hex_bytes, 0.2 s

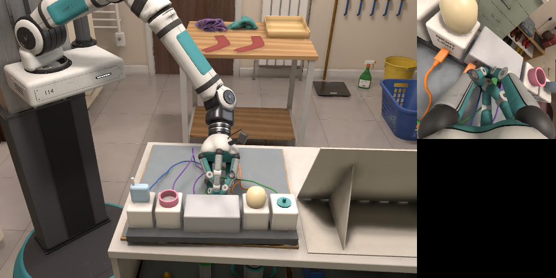R 22 634 766, -3 61 -79, -94 25 22, 6, tips 0 -5 148, 9 3 146, -12 -12 133, -6 9 146, -15 -3 147. Base. Camera 1560, 0 53 85, 100 0 0

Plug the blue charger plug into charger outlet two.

82E7FA7AC800800800FFF8007EE7FC7E18098208008008008117EC805800800800800800800
